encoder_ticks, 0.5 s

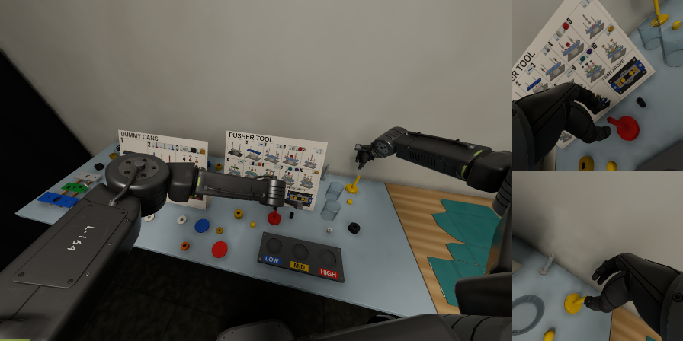R joints 98 67 -118 73 71 -42 49, 588 -526 180, 0 1 -100, 88 -47 -1, 30, tips 13 18 105, 20 60 105, 5 61 105, -8 34 56, -18 33 50. L joints 87 -3 -112 86 48 -60 87, 489 -149 125, -1 1 -100, -93 37 1, 30, tips 13 -18 104, 20 -60 105, 5 -60 105, -8 -34 56, -18 -33 50. Torso joints 835. Base. Head -9 44. Camera 135 -17 659, 70 -11 -70, -16 -99 0
3159,2808,706,2883,2857,1569,2603,30,13,18,105,20,60,105,5,61,105,-8,34,56,-18,33,50,3033,2016,769,3031,2590,1367,3036,30,13,-18,104,20,-60,105,5,-60,105,-8,-34,56,-18,-33,50,835,0,0,2048,1944,2552

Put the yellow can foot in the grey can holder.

3032,2746,703,2710,2926,1691,2569,30,13,18,105,20,61,106,5,60,106,-8,34,55,-18,33,51,3002,2012,783,3011,2562,1363,3025,30,13,-17,105,20,-60,105,5,-60,105,-8,-34,55,-18,-33,51,836,0,0,2048,1944,2552
